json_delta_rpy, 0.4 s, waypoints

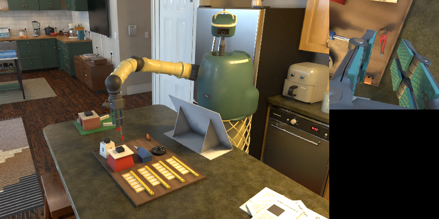R 938 -78 176, -5 1 -100, -20 -98 0, 34. Base. Camera 1781 1099 797, -67 -65 -36, -70 72 0

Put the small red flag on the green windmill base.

{"arm": {"position": {"x": -4.1, "y": 1.2, "z": -104.2}, "rotation": {"roll": 0.1, "pitch": -0.5, "yaw": 0.0}}}
